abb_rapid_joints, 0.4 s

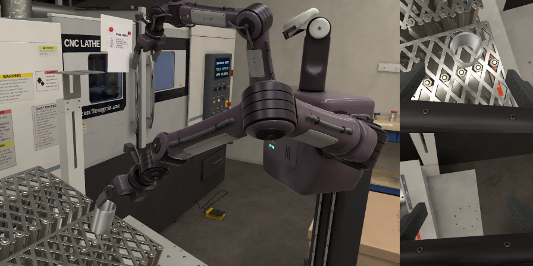R joints 164 -14 124 90 17 60 18, 435 -544 1574, 15 -52 -84, -78 -59 22, 110. L joints 111 15 -126 92 -15 2 -73, 586 -108 1212, 37 -62 -70, -90 -41 -11, 110. Torso joints 945. Camera 676 844 1656, -32 -92 -25, -95 32 4
T_ROB_R: MoveAbsJ [164.0,-14.4,124.1,90.0,16.9,60.4,17.9], vmax, fine, tool0;
T_ROB_R: g_MoveTo 110.0;
T_ROB_L: MoveAbsJ [111.5,15.0,-126.2,92.1,-15.3,2.1,-73.4], vmax, fine, tool0;
T_ROB_L: g_MoveTo 110.0;
Set_torso [945.0];

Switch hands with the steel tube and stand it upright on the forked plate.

T_ROB_R: MoveAbsJ [163.9,-14.3,124.1,89.9,16.9,60.4,17.9], vmax, fine, tool0;
T_ROB_L: MoveAbsJ [106.8,10.0,-126.0,85.0,-14.3,2.2,-73.9], vmax, fine, tool0;
